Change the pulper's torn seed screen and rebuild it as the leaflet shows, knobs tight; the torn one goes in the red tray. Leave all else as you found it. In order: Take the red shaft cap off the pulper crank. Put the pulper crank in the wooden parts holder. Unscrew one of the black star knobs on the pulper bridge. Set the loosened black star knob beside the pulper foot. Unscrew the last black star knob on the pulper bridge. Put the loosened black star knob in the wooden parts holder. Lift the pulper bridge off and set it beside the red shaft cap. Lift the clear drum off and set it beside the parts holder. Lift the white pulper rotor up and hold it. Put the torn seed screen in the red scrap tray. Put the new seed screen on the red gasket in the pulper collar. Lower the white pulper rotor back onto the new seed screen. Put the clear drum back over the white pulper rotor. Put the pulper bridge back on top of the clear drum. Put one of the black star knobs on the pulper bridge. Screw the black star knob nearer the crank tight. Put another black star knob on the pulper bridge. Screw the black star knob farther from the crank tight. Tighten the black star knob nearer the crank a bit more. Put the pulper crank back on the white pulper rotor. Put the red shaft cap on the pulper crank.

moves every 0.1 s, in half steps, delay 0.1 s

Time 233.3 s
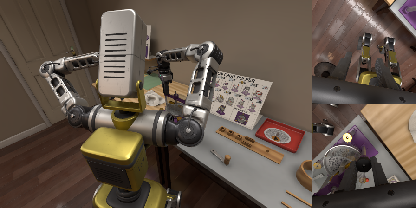C532 R498612455500600501485499599028e539544397 L435597422500600500594500465048e364555428

R500498500500586500500
R500498500500542500500
R500498500500512500500
hold
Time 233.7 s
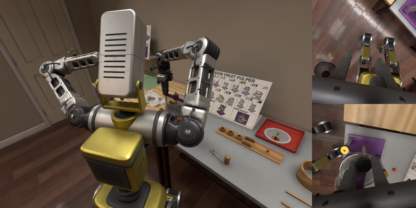C532 R498612455500600501543499590028e535540395 L435597422500600500594500465048e364555428

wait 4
R499496502
hold
hold
R500496500500500500515
R500496500500500500509
hold
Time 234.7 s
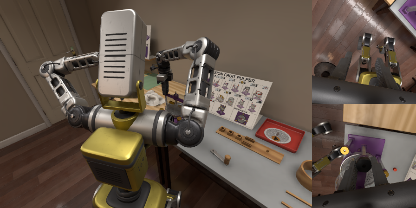C532 R498612455500600501544499590040e535540395 L435597422500600500594500465048e364555428

hold
R500502500498474499500
R500502500498430499500e512512507
R500502500500400500500
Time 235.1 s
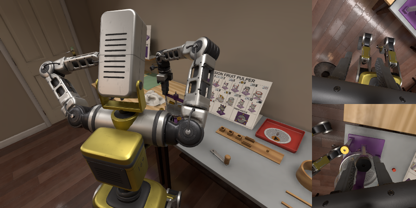C532 R498612455500600501537499593037e536541396 L435597422500600500594500465048e364555428

R500500500500390500500
R501500498500388500500
R500500500500388500500
R500500500500388500500
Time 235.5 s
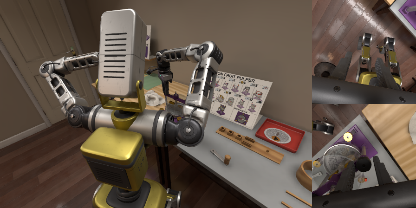C532 R498612455500600500461500592037e541545398 L435597422500600500594500465048e364555428

R500500500500388500500
R500500500500388500500e514522508
R500500500500388500500
R500500500500388500500
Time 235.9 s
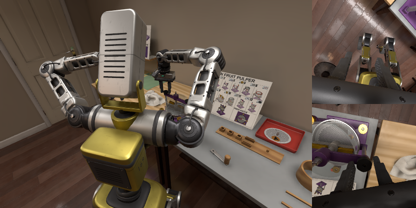C532 R498612455500600500406500533037e545551400 L435597422500600500594500465048e364555428

R500500500500388500500
R500502500500388500500
R500500500500388500500e506516507
R500500500500388500500
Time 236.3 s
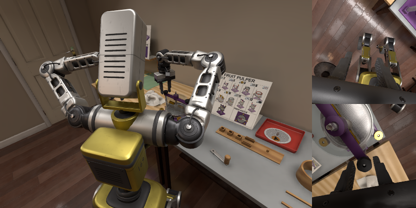C532 R498612455500600500408500461037e547556402 L435597422500600500594500465048e364555428

R498500499500388500500
R500502500500388500500
R500500500500388500500
R500500500500388500500
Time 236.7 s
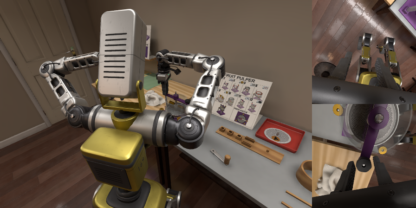C532 R498612455500600500477500403037e549560404 L435597422500600500594500465048e364555428

R500500500500388500500e502512505
R500500500500388500500
R500500500500388500500
R500500500500388500500
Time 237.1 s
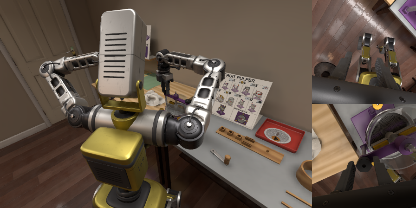C532 R498612455500600500557500418037e549564405 L435597422500600500594500465048e364555428

R500500500500388500500
R500500500500388500500
R500500500500388500500e501510503
R500500500500388500500
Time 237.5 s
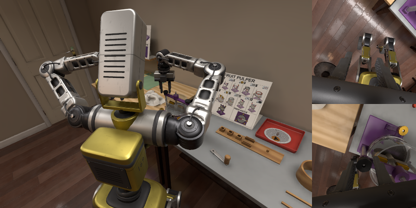C532 R498612455500600500599500487037e550568406 L435597422500600500594500465048e364555428

R500500500501388498500
R500500500501414498500
R500502500500458500500
hold
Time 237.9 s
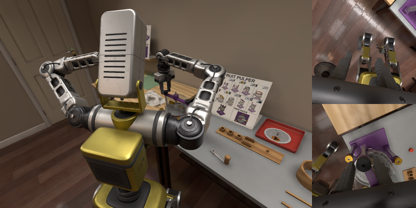C532 R498612455500600500581499559037e550570407 L435597422500600500594500465048e364555428

R500500500
R500498500500500500500
hold
hold
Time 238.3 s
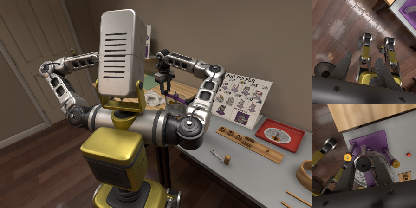C532 R498612455500600500578500563037e550571407 L435597422500600500594500465048e364555428

R500500500500500500463
hold
hold
hold
R500500500500526500500
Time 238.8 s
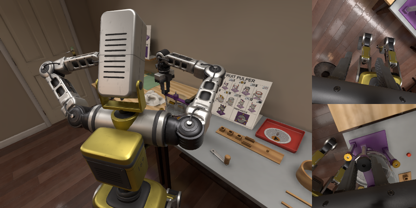C532 R498612455500600500578500563028e550571407 L435597422500600500594500465048e364555428

R500500500500570500500
R500500500500600500500e498482495
R500500500500610500500
R500500500500612500500
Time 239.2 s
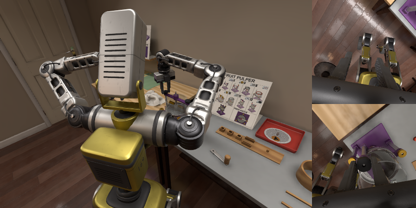C532 R498612455500600500597500524028e550569406 L435597422500600500594500465048e364555428

R500500500500612500500
R500500500500614500500
R500500500500614500500e496480494
R500502500500612500500
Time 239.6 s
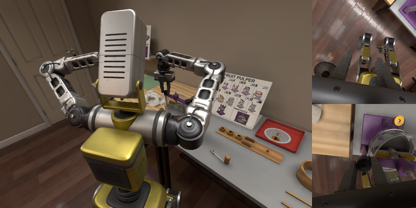C532 R498612455500600500588500453028e550566406 L435597422500600500594500465048e364555428

R500502500500612500500
R500502500500612500500
R500502500500612500500
R500502500500612500500e495478491
